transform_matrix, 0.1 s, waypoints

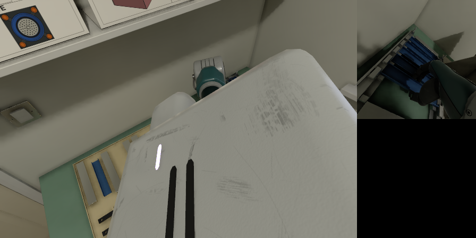R -59 -831 877, 0 0 -100, -80 -60 0, 30, tips 14 23 124, 24 68 125, 6 68 125, -10 43 56, -22 41 51. Base. Camera 107 2 1649, 8 -65 -76, -100 -5 -7
matrix: 0.604 -0.797 -0.003 -0.059 -0.797 -0.604 0.003 -0.831 -0.004 0.001 -1.000 0.877; gripper: 0.030; thumb: 0.014 0.023 0.124; index: 0.024 0.068 0.125; middle: 0.006 0.068 0.125; ring: -0.010 0.043 0.056; little: -0.022 0.041 0.051
base: 0.000 0.000 0.000

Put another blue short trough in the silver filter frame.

matrix: 0.604 -0.797 -0.003 -0.059 -0.797 -0.604 0.002 -0.832 -0.003 0.001 -1.000 0.877; gripper: 0.031; thumb: 0.015 0.023 0.124; index: 0.024 0.069 0.125; middle: 0.006 0.069 0.125; little: -0.021 0.041 0.051
base: -0.001 0.000 -0.001
